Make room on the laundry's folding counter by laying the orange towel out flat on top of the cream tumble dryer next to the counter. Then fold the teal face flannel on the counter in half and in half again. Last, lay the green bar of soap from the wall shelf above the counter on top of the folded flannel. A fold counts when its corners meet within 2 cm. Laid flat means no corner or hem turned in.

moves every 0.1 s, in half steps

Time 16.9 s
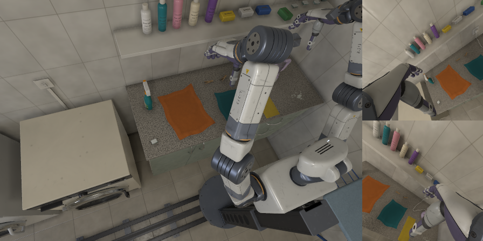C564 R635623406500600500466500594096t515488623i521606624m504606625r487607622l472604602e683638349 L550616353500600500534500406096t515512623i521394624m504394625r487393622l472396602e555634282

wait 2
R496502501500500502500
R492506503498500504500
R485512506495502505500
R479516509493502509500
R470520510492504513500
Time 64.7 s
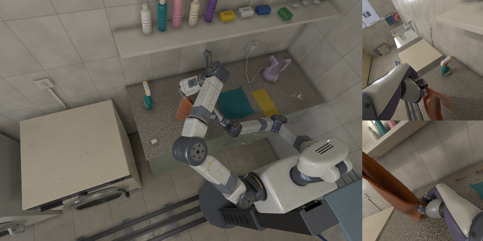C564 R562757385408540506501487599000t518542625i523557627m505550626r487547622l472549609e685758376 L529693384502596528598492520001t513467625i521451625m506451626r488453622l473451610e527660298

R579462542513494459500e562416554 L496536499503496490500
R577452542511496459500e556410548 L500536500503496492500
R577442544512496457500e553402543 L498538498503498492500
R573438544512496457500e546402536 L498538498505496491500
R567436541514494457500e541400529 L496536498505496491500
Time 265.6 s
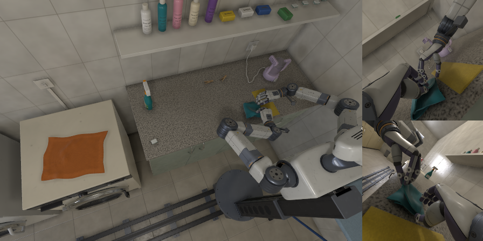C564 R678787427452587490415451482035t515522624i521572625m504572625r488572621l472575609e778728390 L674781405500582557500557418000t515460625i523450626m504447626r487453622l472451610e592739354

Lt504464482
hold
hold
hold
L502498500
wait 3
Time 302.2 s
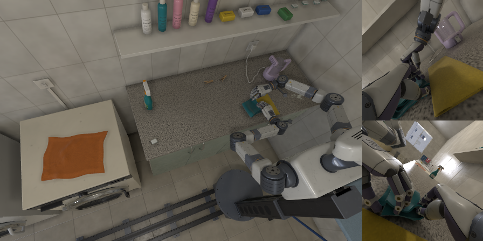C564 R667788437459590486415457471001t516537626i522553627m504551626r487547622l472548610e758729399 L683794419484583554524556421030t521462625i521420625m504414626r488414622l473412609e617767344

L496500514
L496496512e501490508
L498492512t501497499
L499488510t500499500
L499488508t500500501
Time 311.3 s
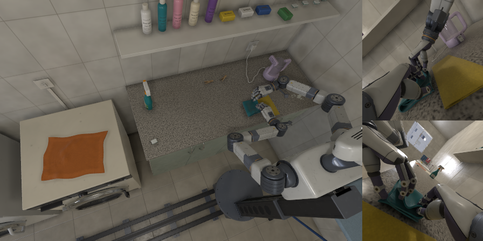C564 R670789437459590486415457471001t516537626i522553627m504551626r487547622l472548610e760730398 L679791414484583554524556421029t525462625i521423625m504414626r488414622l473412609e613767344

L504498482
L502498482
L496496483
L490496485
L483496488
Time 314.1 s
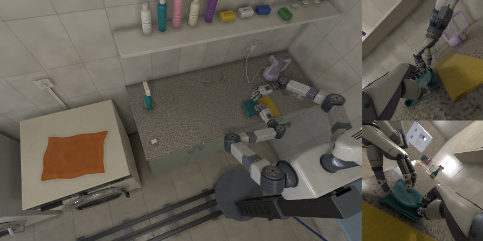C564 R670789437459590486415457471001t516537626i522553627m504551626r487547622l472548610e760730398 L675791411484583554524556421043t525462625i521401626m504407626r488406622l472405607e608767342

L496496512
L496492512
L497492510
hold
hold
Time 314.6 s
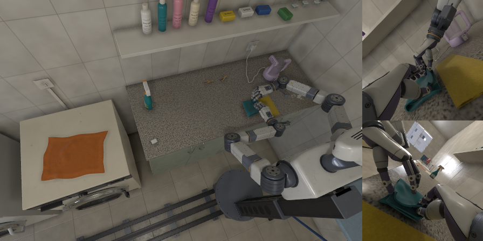C564 R670789437459590486415457471001t516537626i522553627m504551626r487547622l472548610e760730398 L674789414484583554524556421043t525462625i521401626m504407626r488406622l472405607e608766343

hold
L502504502
L502506502
L503508504
L501506506
hold
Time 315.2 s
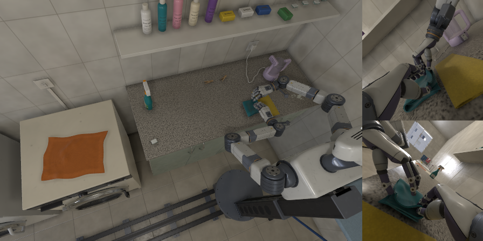C564 R670789437459590486415457471001t516537626i522553627m504551626r487547622l472548610e760730398 L675790414484583554524556421043t525462625i521401626m504407626r488406622l472405607e609767343

hold
hold
L503498494
L504498486
L507498481
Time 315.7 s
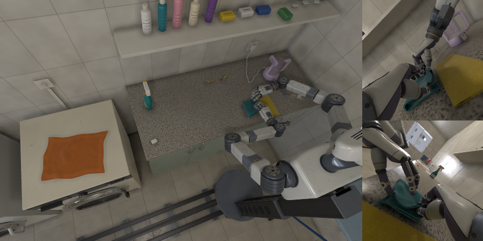C564 R670789437459590486415457471001t516537626i522553627m504551626r487547622l472548610e760730398 L675790413484583554524556421043t525462625i521401626m504407626r488406622l472405607e609767343

L505500478
L504504484
L501508490
L498506500
L495504507e496492503
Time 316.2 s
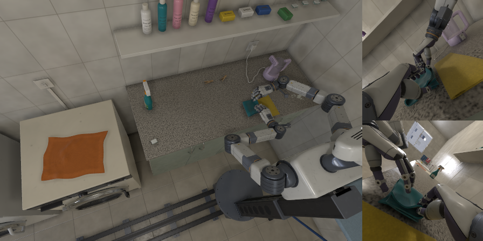C564 R670789437459590486415457471001t516537626i522553627m504551626r487547622l472548610e760730398 L676791410484583554524556421043t525462625i521401626m504407626r488406622l472405607e609768342

L494502513
L496500516
L496498512
L497494508
L499492504
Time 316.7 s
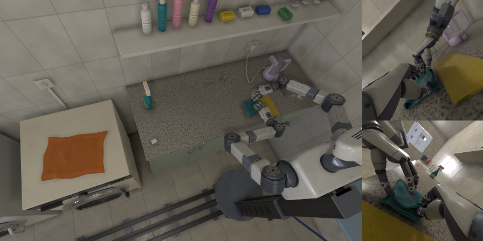C564 R670790437459590486415457471001t516537626i522553627m504551626r487547622l472548610e760730398 L674791413484583554524556421043t525462625i521401626m504407626r488406622l472405607e608767343

L500490502
hold
L500496500
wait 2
L502500502
L505500505
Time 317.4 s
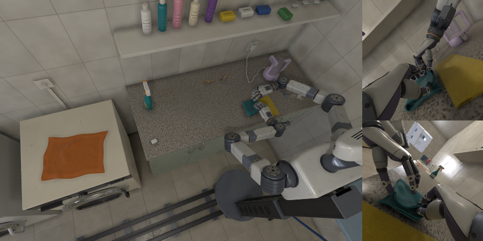C564 R670789437459590486415457471001t516537626i522553627m504551626r487547622l472548610e760730398 L675790414484583554524556421043t525462625i521401626m504407626r488406622l472405607e608766343

L509500505
L511502505
hold
hold
hold
Li500503500
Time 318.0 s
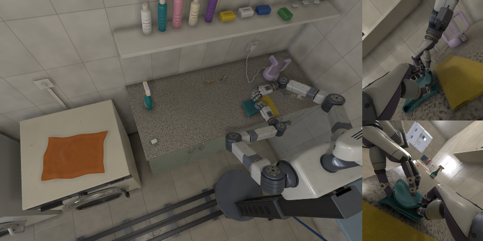C564 R670789437459590486415457471001t516537626i522553627m504551626r487547622l472548610e760730398 L676790415484583554524556421043t525462625i521401626m504407626r488406622l472405607e610766343

Li500513502
Li501514502
Li503514501
Li502514500
Li500514499
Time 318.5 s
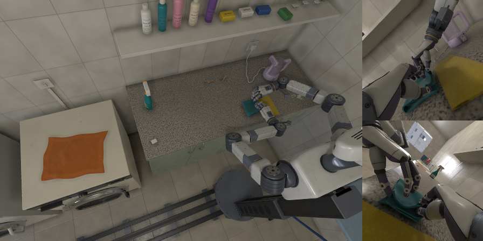C564 R670789437459590486415457471001t516537626i522553627m504551626r487547622l472548610e760730398 L676790414484583554524556421032t525462625i523422627m504407626r488406622l472405607e610766343

Li499513499
Li499512498
Li499511498
Li499510498
Li499509498
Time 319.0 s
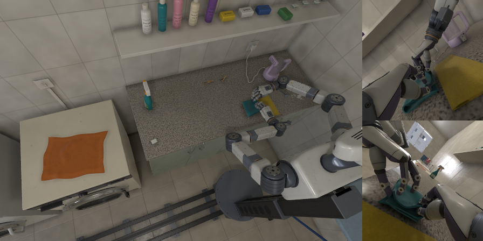C564 R670789437459590486415457471001t516537626i522553627m504551626r487547622l472548610e760730398 L676790414484583554524556421023t525462625i522440625m504407626r488406622l472405607e610766343

Li499509498
Li499509498
Li499509498
hold
hold
hold
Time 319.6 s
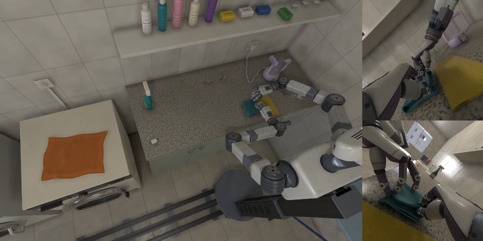C564 R670789437459590486415457471001t516537626i522553627m504551626r487547622l472548610e760730398 L676790415484583554524556421022t525465625i521448624m504407626r488406622l472405607e610766343

Rt503535484i497480492m500492496r500502500l500502500
R500502500t501518492i499495498m500502498r500507500l498510501
Rt499497498i499508499m500511500r499517500l499516501
Rt499489499i499513500m500516501r500519500l500516500
Rt500487499i499515499m500515500r500514500
Ri499510499m500508500l501505499
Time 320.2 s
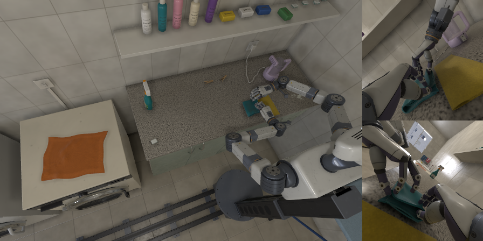C564 R670790437459590486415457471021t515530624i521565626m504566626r487566622l471566610e760730398 L676790415484583554524556421022t525465626i521448624m504407626r488406622l472405607e610766343

Rt500494500i500503499m500502500l501504499
Rm500499500
hold
R500502500
R500504500t499499500
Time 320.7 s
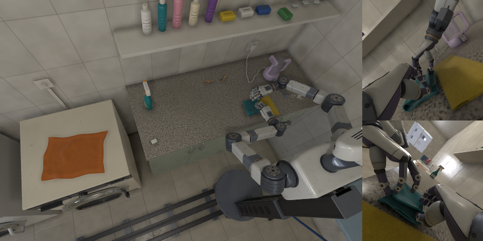C564 R670790437459590486415457471028t516525624i521568625m504568625r487568622l472569609e760730398 L676790414484583554524556421022t525465626i521448624m504407626r488406622l472405607e610766343

hold
R498504500
R496502499t500502500i500499500m500499500r500495500l500495500
R494502499t500508498i500496499m500498499
R492500499t501513497i500494499m500497499
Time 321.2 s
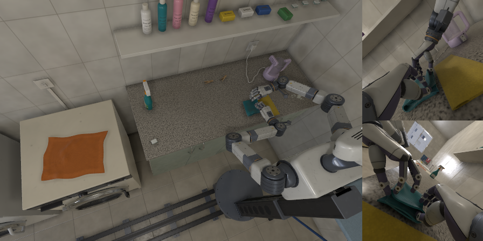C564 R669790436459590486415457471024t515527624i521566625m504567625r487564622l472566609e760730398 L676790414484583554524556421022t525465626i521448624m504407626r488406622l472405607e610766343

R492498497m500497499r500498500
R494498497t499494502i500503501m500502501r500505500l500505500
R494496497 L502498500
L504498502
R494498499m500501500 L505498505
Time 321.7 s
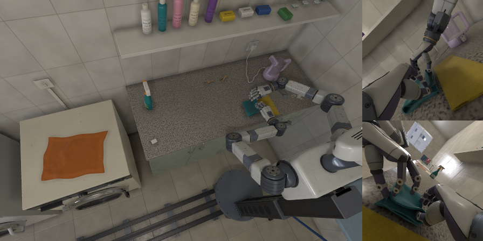C564 R668790436459590486415457471025t515527624i521567625m504568625r487568622l472570609e759730398 L677789415484583554524556421022t525465626i521448624m504407626r488406622l472405607e610766344

R498500500 L507500509
Rt500498500 L509500509
L509502509
R500500500 L507502505
hold
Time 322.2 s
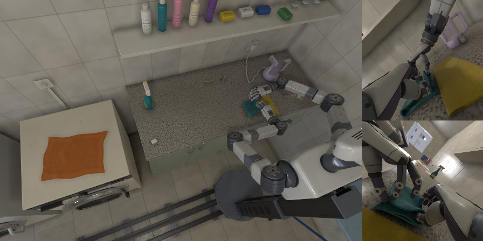C564 R667790436459590486415457471027t515526624i521567625m504568625r487568622l472570609e759730398 L678790417484583554524556421022t525465626i520448624m504407626r488406622l472405607e613766344

L502500500
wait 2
L496486501501504496500
L490474503501506492500
L487466504503508490500e467486504
L487468504504508488500
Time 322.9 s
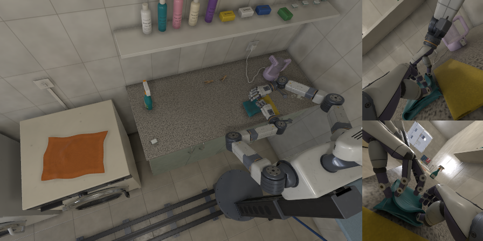C564 R667790436459590486415457471027t515526624i521567625m504568625r487568622l472570609e759730398 L677786417489583555524556421022t525465626i520448624m504407626r488406622l472405607e609765344

L491466507504508488500
L493474507503506490500
L505490507500502498500
L511510505499496504500
L518522504497494508500
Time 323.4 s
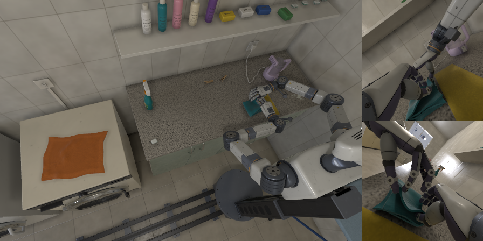C564 R667790436459590486415457471027t515526624i521567625m504568625r487568622l472570609e759730398 L677782418494582556524556421022t525465626i520448624m504407626r488406622l472405607e607764345

Rt500501500 L516528504497494508500
L512526502497494508500
L510524501499494508500
L508522499499496508500
L506520501499496508500e518498504
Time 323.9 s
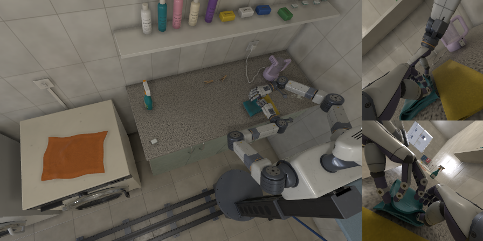C564 R667790436459590486415457471026t515527624i521567625m504568625r487568622l472570609e759730398 L680788419486583555524556421022t525465626i520448624m504407626r488406622l472405607e613765345

L504514501
hold
hold
hold
R500498500t500493500i500506500m500506500r500506500l500506500
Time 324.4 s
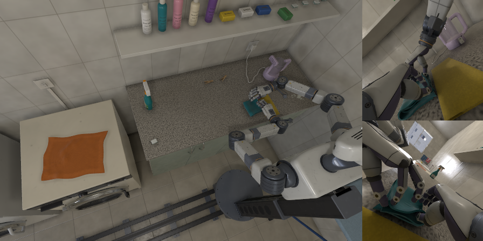C564 R667790436459590486415457471026t515527624i521567625m504568625r487568622l472570609e759730398 L680790419484583554524556421022t525465626i520448624m504407626r488406622l472405607e615765346

R500496500t500479500i500518500m500518500r500518500l500518500
Rt500471499i500521500l500518500
R502498500t501472498m500516500r500513500l501512500
R504500501t501479497r500508500
R506502501t500485497m500504500l501502499
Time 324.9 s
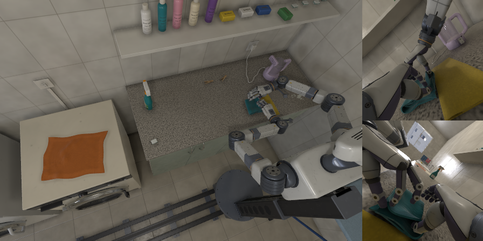C564 R667788436459590486415457471075t516499623i521589626m504589625r487588622l473589609e759729398 L680789419484583554524556421022t525465626i520448624m504407626r488406622l472405607e615765346

R508504501l500503499
R510502501t500493499
R512502502t500496500
R512502502t500498500
R512502502t501500500
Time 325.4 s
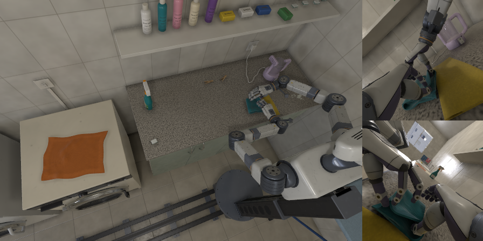C564 R669788436459590486415457471077t515497623i521589625m504589625r487590622l472592608e761729398 L680790419484583554524556421022t525465626i520448624m504407626r488406622l472405607e615765346

R512500504t500501500
R510496503t501502500
R510494503t501503500
R508490503
R508486503
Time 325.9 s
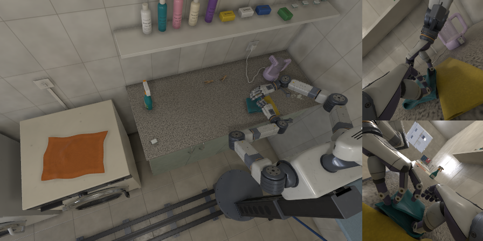C564 R671787437459590486415457471072t516502623i521589625m504589625r487590622l472592608e762728397 L680790419484583554524556421022t525465626i520448624m504407626r488406622l472405607e615765346

R504480502t499501500
R502478502t499502501
R498478500
R498482500
R498490500
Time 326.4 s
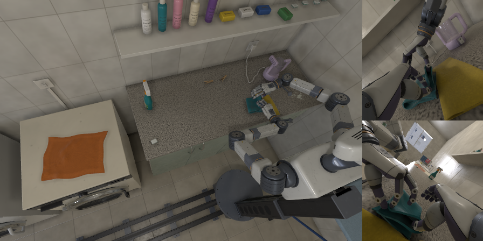C564 R672782437459590486415457471070t515504624i521589625m504589625r487590622l472592608e764726398 L680790419484583554524556421022t525465626i520448624m504407626r488406622l472405607e615765346

hold
hold
R500502500t500507500i500495500m500494500r500495500l500495501
R500508500t500512500i500488500m500488500r500489500l500488501
R496514498500500498500t500512500m500488500r500489500l500487500
R490518497t500511500i500489500m500489500r500488500l500489500
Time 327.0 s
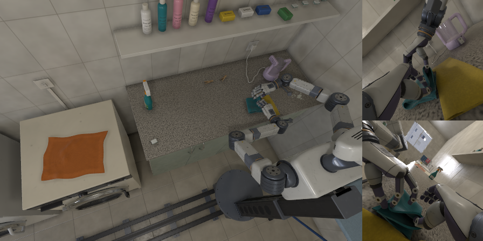C564 R671783437459590486414457471048t515515624i521578626m504578625r487580622l473579609e763726398 L680790419484583554524556421022t525465626i520448624m504407626r488406622l472405607e615765346

R486518496502500496500i500497500m500499500r500494500l500496500
R484518496503500494500t500501500i500496500m500496500r500496500l500498500
R482514496503500494500t500499500i500499500m500499500r500497500l500498500
R482510496501500494500t500510498i500492499m500495499r500494500l500494500e485494506
R482508496t500503500i500499500m500499500r500499500l500499500e485488508
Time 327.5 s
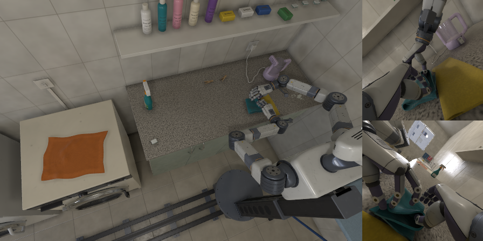C564 R667787436463592487413461470035t515522624i521571625m504573625r487571622l472573609e760726399 L680790419484583554524556421022t525465626i520448624m504407626r488406622l472405607e615765346

R484506498502500496500t500509498i500495499m500497499r500495500l500495500e487490506
R486504498503500494500t499497501i500503500m500501500r500503500l500503500e489496505
R488504498503500494500t499496501e492496503
R492504497501500494500m500501501
R496504498501500496500t499496501
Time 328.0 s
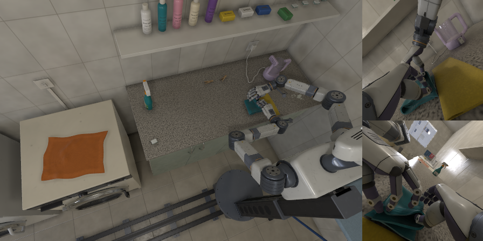C564 R665788435467594488411465470038t515520625i521573625m504573625r487574622l472575609e758725400 L680790419484583554524556421022t525465626i520448624m504407626r488406622l472405607e615765346

R500504500502500496500
R504504501503500494500t500499500
R504504501
R502502500501500496500t500501499
Rt500502499
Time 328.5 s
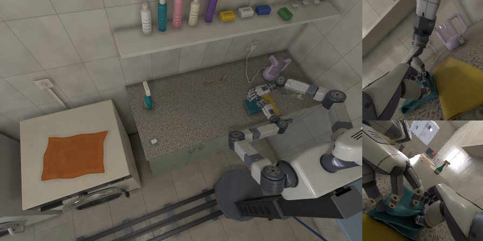C564 R665789435470595490410469469039t515519625i521573625m504573626r487574622l472575609e757724400 L680790419484583554524556421022t525465626i520448624m504407626r488406622l472405607e615765346

R500500502500500498500
hold
Rt500501500
hold
R502500500500502498500
R506500503502506496500 L502500500
R508500503503506494500 L504500499
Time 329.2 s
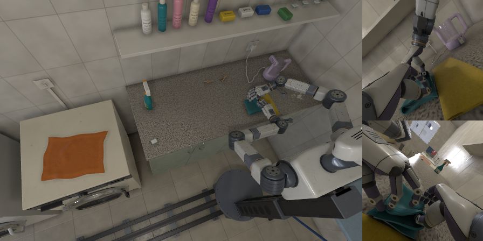C564 R666789436472595491409470471037t515521624i521573625m504573626r487574622l472575609e757723400 L680790419484583554524556421022t525465626i520448624m504407626r488406622l472405607e615765346

R510500503503504490500 L506500499
R510500503504502484500
R509502505507500479500 L504502501
R506504503507500477500
R500506500507500475500
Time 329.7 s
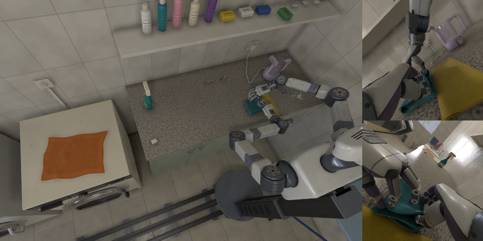C564 R669790437484599495406484471037t515521624i521573625m504573626r487574622l472575609e756717401 L682790419484583554524556421022t525465626i520448624m504407626r488406622l472405607e616765346

R498506500507500477500
R496504499507500481500
R498504500504500484500
R498502500503500490500
R500502500503500494500
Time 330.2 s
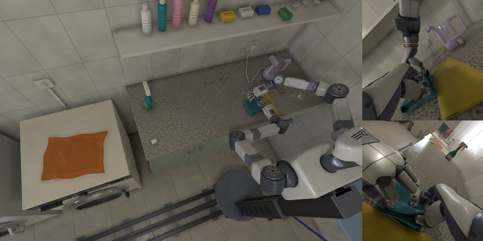C564 R668791437499600499404499471037t515521624i521573625m504573626r487574622l472575609e751711403 L681790419484583554524556421022t525465626i520448624m504407626r488406622l472405607e616765346

hold
hold
hold
Rt499491500
Rt497480501
Rt496480501
